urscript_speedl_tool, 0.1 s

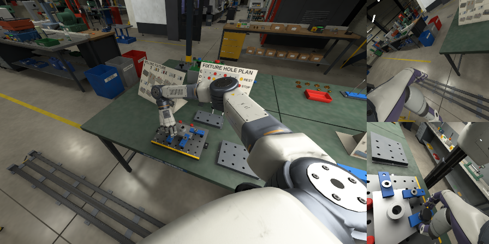R -67 539 442, 0 100 0, 33 0 -94, 45, tips 15 17 124, 24 77 125, 6 77 125, -10 40 66, -22 39 59. L -579 280 24, 0 100 0, 47 0 -88, 96, tips 15 12 123, 21 -106 124, 4 -106 125, -13 -107 122, -28 -104 102. Base. Head -28 47. Camera 1496, 0 73 69, 100 0 0

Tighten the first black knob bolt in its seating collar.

speedl(in_tool([0.000, 0.000, 0.000, 0.00, 0.00, 0.00]), a=5) # right
rq_move(183) # right
set_thumb([0.004, 0.040, -0.005]) # right
set_index([0.000, -0.015, 0.000]) # right
set_middle([0.000, -0.020, -0.005]) # right
set_ring([0.000, 0.000, 0.000]) # right
set_little([0.000, 0.000, 0.000]) # right
speedl(in_tool([0.000, 0.000, 0.000, 0.00, 0.00, 0.00]), a=5) # left
rq_move(0) # left
set_thumb([0.000, 0.000, 0.000]) # left
set_index([0.000, 0.000, 0.000]) # left
set_middle([0.000, 0.000, 0.000]) # left
set_ring([0.000, 0.000, 0.000]) # left
set_little([0.000, 0.000, 0.000]) # left
set_base([0.000, 0.000, 0.00])
set_head([0.00, 0.00])
